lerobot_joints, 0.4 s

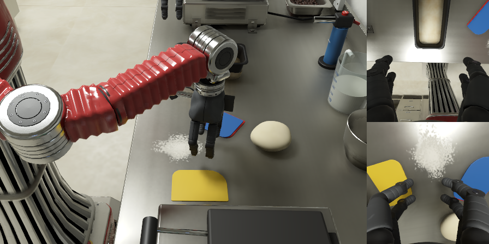R joints 80 28 -71 68 -106 98 141, 629 -206 48, 0 0 -100, 23 97 0, 52, tips 18 -34 146, 18 34 146, -18 34 146, -18 -34 146. L joints 95 29 -69 87 -89 112 -32, 543 147 220, 0 0 -100, 0 -100 0, 126, tips 18 74 147, 18 -74 147, -18 -74 147, -18 74 147. Torso joints 447. Camera 592 -804 637, -2 75 -67, 100 2 0
{"right_j1.pos": 79.8, "right_j2.pos": 27.8, "right_j3.pos": -70.6, "right_j4.pos": 68.4, "right_j5.pos": -105.7, "right_j6.pos": 97.8, "right_j7.pos": 140.7, "right_grip.pos": 41, "right_thumb_x.pos": 18.3, "right_thumb_y.pos": -34.0, "right_thumb_z.pos": 146.5, "right_index_x.pos": 18.4, "right_index_y.pos": 33.8, "right_index_z.pos": 146.4, "right_middle_x.pos": -18.4, "right_middle_y.pos": 33.6, "right_middle_z.pos": 146.5, "right_ring_x.pos": -18.4, "right_ring_y.pos": -33.7, "right_ring_z.pos": 146.3, "left_j1.pos": 94.8, "left_j2.pos": 28.9, "left_j3.pos": -69.0, "left_j4.pos": 86.9, "left_j5.pos": -89.5, "left_j6.pos": 111.9, "left_j7.pos": -31.6, "left_grip.pos": 100, "left_thumb_x.pos": 18.4, "left_thumb_y.pos": 74.0, "left_thumb_z.pos": 146.6, "left_index_x.pos": 18.4, "left_index_y.pos": -74.1, "left_index_z.pos": 146.5, "left_middle_x.pos": -18.4, "left_middle_y.pos": -74.1, "left_middle_z.pos": 146.5, "left_ring_x.pos": -18.4, "left_ring_y.pos": 74.1, "left_ring_z.pos": 146.5, "t1.pos": 446.9}

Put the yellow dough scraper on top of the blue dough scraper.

{"right_j1.pos": 78.1, "right_j2.pos": 35.8, "right_j3.pos": -70.4, "right_j4.pos": 72.4, "right_j5.pos": -104.7, "right_j6.pos": 96.4, "right_j7.pos": 128.5, "right_grip.pos": 64, "right_thumb_x.pos": 18.3, "right_thumb_y.pos": -49.9, "right_thumb_z.pos": 146.5, "right_index_x.pos": 18.4, "right_index_y.pos": 50.1, "right_index_z.pos": 146.5, "right_middle_x.pos": -18.4, "right_middle_y.pos": 50.5, "right_middle_z.pos": 146.5, "right_ring_x.pos": -18.4, "right_ring_y.pos": -50.3, "right_ring_z.pos": 146.4, "left_j1.pos": 94.8, "left_j2.pos": 28.9, "left_j3.pos": -69.0, "left_j4.pos": 86.9, "left_j5.pos": -89.5, "left_j6.pos": 111.9, "left_j7.pos": -31.6, "left_grip.pos": 100, "left_thumb_x.pos": 18.4, "left_thumb_y.pos": 74.0, "left_thumb_z.pos": 146.6, "left_index_x.pos": 18.4, "left_index_y.pos": -74.1, "left_index_z.pos": 146.5, "left_middle_x.pos": -18.4, "left_middle_y.pos": -74.1, "left_middle_z.pos": 146.5, "left_ring_x.pos": -18.4, "left_ring_y.pos": 74.1, "left_ring_z.pos": 146.5, "t1.pos": 446.9}
